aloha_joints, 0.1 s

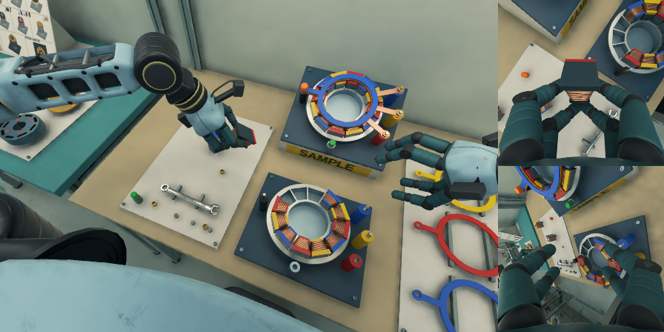R joints 116 76 -116 129 -69 45 -24, 425 -136 1092, 24 63 -74, -27 -68 -68, 64, tips 19 -41 131, 19 39 131, -19 39 131, -19 -39 131. L joints 83 78 -84 131 90 -64 85, 418 190 1043, 24 -37 -90, -84 -54 0, 26, tips 19 19 130, 19 -23 131, -19 -4 131, -19 5 131. Torso joints 759. Base. Camera 119 27 1446, 51 21 -83, 38 -93 0
[1.448, 1.355, -1.461, 2.281, 1.577, -1.119, 1.491, 0.23, 0.019, 0.019, 0.130, 0.019, -0.023, 0.131, -0.019, -0.004, 0.131, -0.019, 0.005, 0.131, 2.030, 1.321, -2.030, 2.250, -1.204, 0.791, -0.424, 0.57, 0.019, -0.041, 0.131, 0.019, 0.039, 0.131, -0.019, 0.039, 0.131, -0.019, -0.039, 0.131, 0.759, 0.000, 0.000, 0.000]

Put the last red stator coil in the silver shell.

[1.391, 1.411, -1.463, 2.274, 1.685, -0.948, 1.253, 0.10, 0.019, -0.004, 0.119, 0.019, 0.016, 0.109, -0.019, 0.030, 0.104, -0.019, -0.030, 0.104, 1.898, 1.318, -2.020, 2.266, -1.078, 0.578, -0.644, 0.58, 0.019, -0.040, 0.131, 0.019, 0.040, 0.131, -0.019, 0.040, 0.131, -0.019, -0.040, 0.131, 0.759, 0.000, 0.000, 0.000]
